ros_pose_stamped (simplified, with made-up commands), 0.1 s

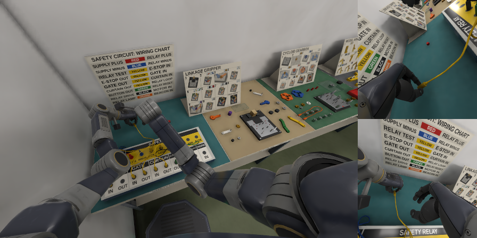R 535 77 195, 6 27 -96, 98 -20 0, 24, tips 15 27 125, 24 67 126, 6 67 126, -10 40 66, -21 39 60. L 642 172 47, 10 -2 -100, -49 87 -6, 1, tips 15 -34 125, 16 -57 127, 7 -44 66, -10 -41 58, -21 -40 53. Base. Head -11 52. Camera 109 -13 708, 61 -12 -78, -19 -98 0
right_pose: {position: {x: 0.5351, y: 0.0772, z: 0.1948}, orientation: {x: -0.767, y: -0.627, z: -0.108, w: 0.086}}
right_gripper: {position: 0.0241}
right_thumb: {thumb_x: 0.0151, thumb_y: 0.0275, thumb_z: 0.1247}
right_index: {index_x: 0.0239, index_y: 0.0665, index_z: 0.1257}
right_middle: {middle_x: 0.0058, middle_y: 0.0666, middle_z: 0.1256}
right_ring: {ring_x: -0.0100, ring_y: 0.0399, ring_z: 0.0661}
right_little: {little_x: -0.0211, little_y: 0.0388, little_z: 0.0597}
left_pose: {position: {x: 0.6418, y: 0.1721, z: 0.0472}, orientation: {x: -0.257, y: 0.965, z: -0.020, w: 0.044}}
left_gripper: {position: 0.0013}
left_thumb: {thumb_x: 0.0149, thumb_y: -0.0342, thumb_z: 0.1248}
left_index: {index_x: 0.0159, index_y: -0.0567, index_z: 0.1265}
left_middle: {middle_x: 0.0066, middle_y: -0.0443, middle_z: 0.0655}
left_ring: {ring_x: -0.0097, ring_y: -0.0409, ring_z: 0.0581}
left_little: {little_x: -0.0212, little_y: -0.0399, little_z: 0.0527}
base: {forward: 0.0000, left: 0.0000, turn_left: 0.000}
head: {pan: -0.192, tilt: 0.899}

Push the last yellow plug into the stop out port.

right_pose: {position: {x: 0.5351, y: 0.0773, z: 0.1945}, orientation: {x: -0.767, y: -0.627, z: -0.108, w: 0.086}}
right_gripper: {position: 0.0239}
right_thumb: {thumb_x: 0.0153, thumb_y: 0.0275, thumb_z: 0.1248}
right_index: {index_x: 0.0231, index_y: 0.0669, index_z: 0.1255}
right_middle: {middle_x: 0.0058, middle_y: 0.0671, middle_z: 0.1254}
right_ring: {ring_x: -0.0100, ring_y: 0.0400, ring_z: 0.0655}
right_little: {little_x: -0.0208, little_y: 0.0386, little_z: 0.0598}
left_pose: {position: {x: 0.6365, y: 0.1653, z: 0.0653}, orientation: {x: -0.305, y: 0.951, z: -0.052, w: -0.006}}
left_gripper: {position: 0.0000}
left_thumb: {thumb_x: 0.0159, thumb_y: -0.0409, thumb_z: 0.1234}
left_index: {index_x: 0.0168, index_y: -0.0500, index_z: 0.1244}
left_middle: {middle_x: 0.0066, middle_y: -0.0443, middle_z: 0.0665}
left_ring: {ring_x: -0.0097, ring_y: -0.0419, ring_z: 0.0591}
left_little: {little_x: -0.0212, little_y: -0.0409, little_z: 0.0537}
base: {forward: 0.0000, left: -0.0001, turn_left: 0.000}
head: {pan: -0.190, tilt: 0.898}
